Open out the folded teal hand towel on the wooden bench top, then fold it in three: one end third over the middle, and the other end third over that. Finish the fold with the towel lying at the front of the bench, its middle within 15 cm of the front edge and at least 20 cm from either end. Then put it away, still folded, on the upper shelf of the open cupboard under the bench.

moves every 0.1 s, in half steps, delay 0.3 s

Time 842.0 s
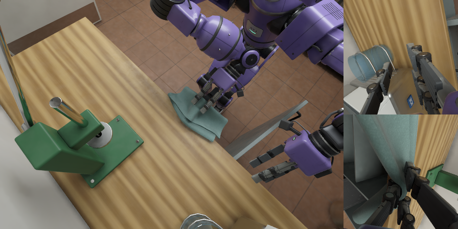C569 R544668329443565450451424457002e505597384 L576636257453581465565558548036e682608304

R526568524506502495500
R515580515502502498500
R507584507500502500500
R502586502498502500500
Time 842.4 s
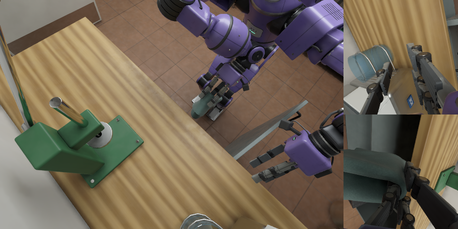C569 R551676337446570453447429454002e510597380 L576636257453581465565558548036e682608304

R498584498498502502500e516560482
R489582491498502504500e515556487
R482578484496504504500e511552491
R472572475496504504500
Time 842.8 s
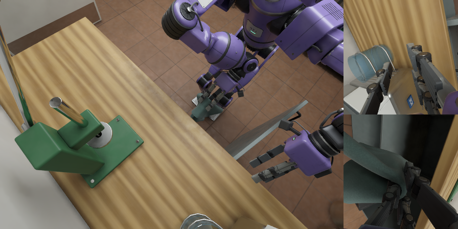C569 R553696339445570455446429455002e514615373 L576636257453581465565558548036e682608304

R463566467495504507500
R458564464493504507500
R458562462493502507500
R462556463495502507500
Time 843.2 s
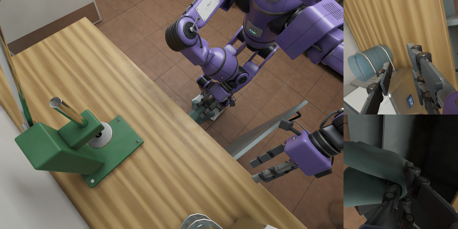C569 R550711335441567455448426458002e516623372 L576636257453581465565558548036e682608304

R467546469495502507500
R476532478496502504500
R485520487
R493508495
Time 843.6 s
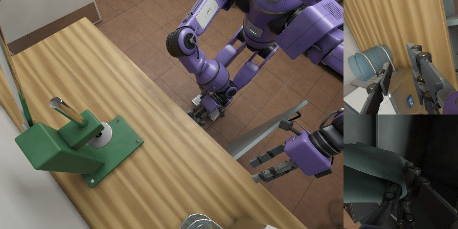C569 R541725327436561453451421463002e518633372 L576636257453581465565558548036e682608304

R498502498
hold
hold
hold
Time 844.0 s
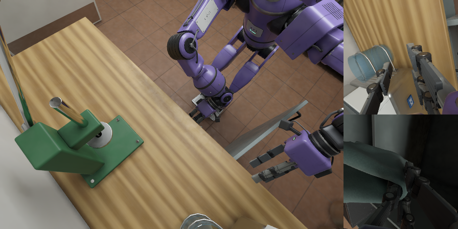C569 R537730324435559453452420465002e518637372 L576636257453581465565558548036e682608304

hold
hold
hold
hold
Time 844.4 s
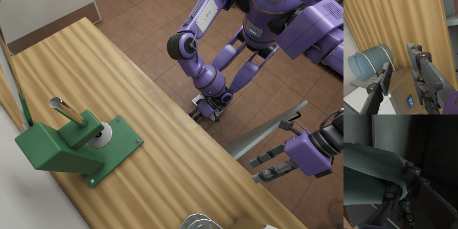C569 R537730324435559453452420465002e518637372 L576636257453581465565558548036e682608304

hold
hold
hold
hold
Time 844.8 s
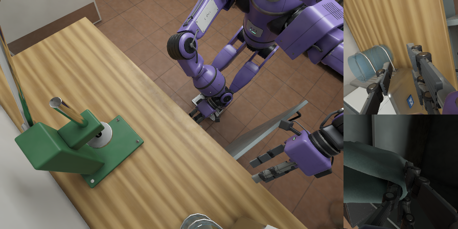C569 R537730324435559453452420465002e518637372 L576636257453581465565558548036e682608304

hold
hold
hold
hold
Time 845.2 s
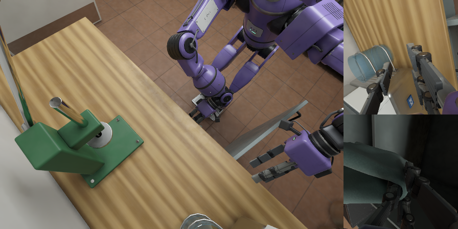C569 R537730324435559453452420465002e518637372 L576636257453581465565558548036e682608304

hold
hold
hold
R493504495498500502500
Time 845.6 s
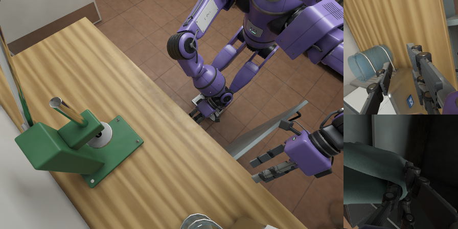C569 R537730324435559453452420465002e518637372 L576636257453581465565558548036e682608304

R485508485496502504500
R472516475496502504500
R463522465496500504500
R456526460495500507500e506514499
